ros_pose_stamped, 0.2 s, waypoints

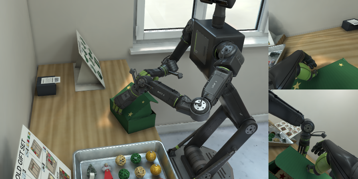R 431 67 983, 66 30 -69, 63 29 72, 46, tips 16 16 125, 21 77 125, 4 77 126, -13 78 121, -28 80 110. L 567 112 902, 3 -41 -91, -97 -23 7, 7, tips 15 -36 124, 21 -57 126, 4 -58 126, -12 -58 122, -28 -60 109. Base. Camera 802 1416 1791, -20 -84 -51, -98 22 2
right_pose: {position: {x: 0.4310, y: 0.0671, z: 0.9833}, orientation: {x: 0.498, y: 0.773, z: 0.331, w: 0.214}}
right_gripper: {position: 0.0460}
right_thumb: {thumb_x: 0.0156, thumb_y: 0.0157, thumb_z: 0.1248}
right_index: {index_x: 0.0214, index_y: 0.0765, index_z: 0.1255}
right_middle: {middle_x: 0.0042, middle_y: 0.0770, middle_z: 0.1256}
right_ring: {ring_x: -0.0125, ring_y: 0.0776, ring_z: 0.1215}
right_little: {little_x: -0.0280, little_y: 0.0797, little_z: 0.1096}
left_pose: {position: {x: 0.5672, y: 0.1116, z: 0.9018}, orientation: {x: 0.771, y: -0.601, z: 0.142, w: 0.154}}
left_gripper: {position: 0.0067}
left_thumb: {thumb_x: 0.0147, thumb_y: -0.0358, thumb_z: 0.1243}
left_index: {index_x: 0.0209, index_y: -0.0575, index_z: 0.1257}
left_middle: {middle_x: 0.0040, middle_y: -0.0575, middle_z: 0.1256}
left_ring: {ring_x: -0.0124, ring_y: -0.0580, ring_z: 0.1218}
left_little: {little_x: -0.0277, little_y: -0.0596, little_z: 0.1094}
base: {forward: 0.0000, left: 0.0000, turn_left: 0.000}

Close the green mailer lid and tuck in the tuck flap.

right_pose: {position: {x: 0.4326, y: 0.0677, z: 0.9808}, orientation: {x: 0.497, y: 0.772, z: 0.333, w: 0.215}}
right_gripper: {position: 0.0466}
right_thumb: {thumb_x: 0.0139, thumb_y: 0.0152, thumb_z: 0.1239}
right_little: {little_x: -0.0280, little_y: 0.0799, little_z: 0.1096}
left_pose: {position: {x: 0.5680, y: 0.1109, z: 0.8991}, orientation: {x: 0.771, y: -0.602, z: 0.142, w: 0.152}}
left_gripper: {position: 0.0088}
left_thumb: {thumb_x: 0.0140, thumb_y: -0.0351, thumb_z: 0.1245}
left_index: {index_x: 0.0209, index_y: -0.0577, index_z: 0.1258}
left_middle: {middle_x: 0.0040, middle_y: -0.0577, middle_z: 0.1257}
left_ring: {ring_x: -0.0125, ring_y: -0.0580, ring_z: 0.1218}
left_little: {little_x: -0.0276, little_y: -0.0596, little_z: 0.1094}
base: {forward: 0.0001, left: -0.0002, turn_left: 0.001}
